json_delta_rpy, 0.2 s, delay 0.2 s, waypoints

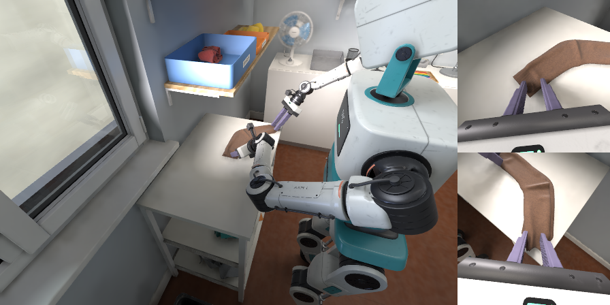R 378 -499 803, 48 31 -82, 54 -84 0, 32. L 516 -220 801, 59 -39 -71, -55 -83 0, 36. Base. Camera 254 578 1545, 27 -70 -66, -94 -34 -2

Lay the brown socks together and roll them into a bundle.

{"right": {"position": {"x": -0.3, "y": 0.0, "z": 20.0}, "rotation": {"roll": 0.3, "pitch": -0.4, "yaw": -0.3}, "grip": 0.29}, "left": {"position": {"x": -7.0, "y": 4.6, "z": 22.8}, "grip": 0.31}}
